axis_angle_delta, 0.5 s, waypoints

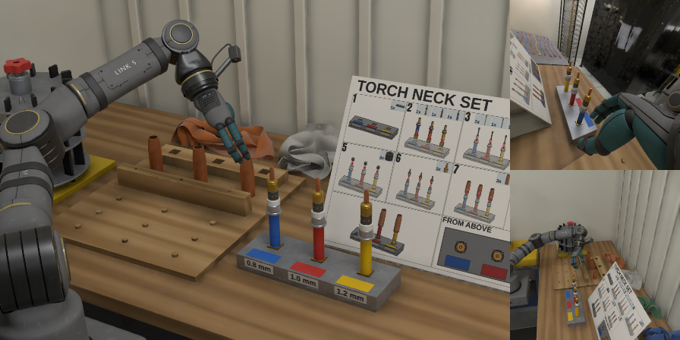R 504 -73 174, 25 -36 -90, -81 -58 1, 37, tips 13 15 105, 18 64 105, 3 64 105. Base. Camera -610 -789 792, 76 47 -45, 51 -86 -5

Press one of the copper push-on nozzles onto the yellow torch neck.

position: 5.3 8.2 -1.9; rotation: 0.13 0.24 0.96 55.5; gripper: 3.7; thumb: 0.0 0.0 0.0; index: 0.0 0.0 0.0; middle: 0.0 0.0 0.0
base: 0.0 0.0 0.0
